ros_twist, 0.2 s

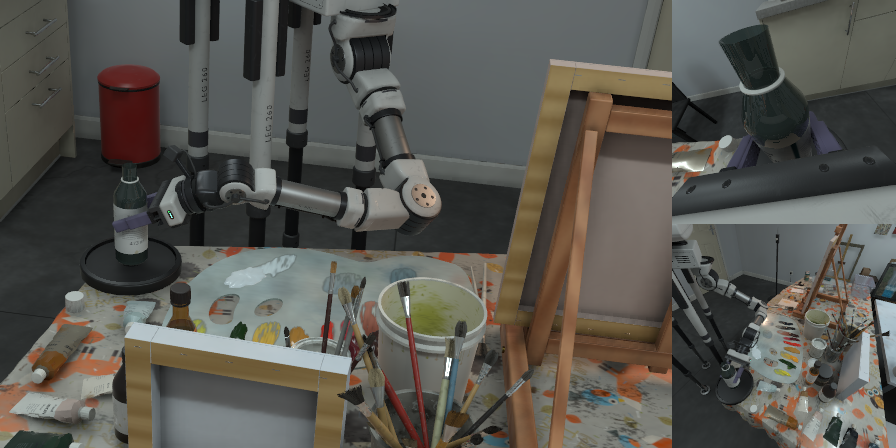R 260 -560 861, -62 -67 -42, -74 68 1, 59. Camera 1645 -1257 1697, -66 58 -48, 63 78 8

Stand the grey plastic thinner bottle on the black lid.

twist: {linear: {x: 0.000, y: 0.000, z: 0.000}, angular: {x: 0.00, y: 0.00, z: 0.00}}
gripper: {position: 0.098}
